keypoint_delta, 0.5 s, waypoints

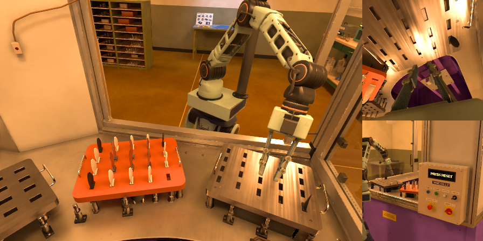R 275 436 417, -19 94 -29, 87 2 -50, 30. Base. Camera 637, 2 54 84, 100 -3 0

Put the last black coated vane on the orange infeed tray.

R624521459488494500480492487 B500500500
